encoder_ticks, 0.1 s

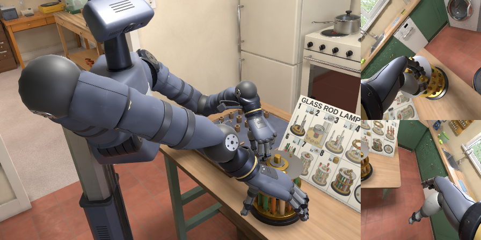R joints 7 136 -21 133 89 -22 48, 413 -372 340, 0 0 -100, 100 0 0, 96, tips 15 -12 123, 21 106 124, 4 106 125, -13 107 122, -28 104 102. L joints 39 21 -42 114 -126 86 172, 450 6 206, 0 0 -100, -36 93 0, 20, tips 15 -26 124, 25 -62 125, 6 -62 125, -10 -44 56, -22 -41 50. Torso joints 775. Base. Camera 286 -917 892, -8 87 -49, 99 3 -11
2124,3593,1807,3556,3057,1795,2591,96,15,-12,123,21,106,124,4,106,125,-13,107,122,-28,104,102,2489,2289,1567,3349,619,3031,4010,20,15,-26,124,25,-62,125,6,-62,125,-10,-44,56,-22,-41,50,775,0,0,2048

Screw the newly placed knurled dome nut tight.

2124,3593,1807,3556,3057,1795,2590,96,15,-12,123,21,106,124,4,106,125,-13,107,122,-28,104,102,2489,2289,1566,3349,619,3031,4010,31,15,-24,124,24,-70,125,6,-69,125,-10,-41,60,-22,-40,53,775,0,0,2048
